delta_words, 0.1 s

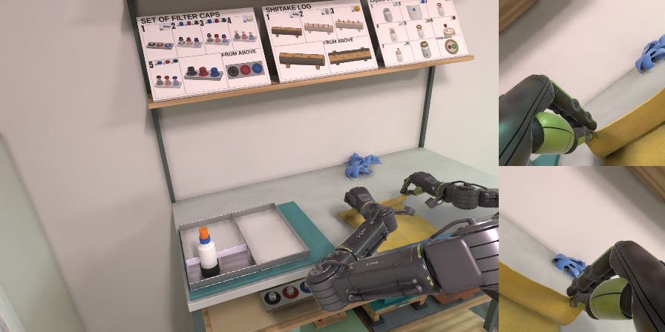R 527 617 1036, -24 74 62, -27 -67 69, 0, tips 15 42 125, 24 49 125, 6 50 127, -10 43 56, -22 42 51. L 324 619 972, -9 74 66, 9 67 -74, 0, tips 14 -43 125, 24 -50 125, 6 -47 124, -10 -43 56, -22 -42 51. Base. Camera 699, -4 41 91, 100 9 0

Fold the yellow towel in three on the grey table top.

R right 3 down 25 near 11 tipaway 3 tipleft 1t504536482i494484493m497481488r500500500l500500500 L right 4 down 24 near 11 tipaway 3t505463480i494518491m498515491r500500500l500500500 B500500500
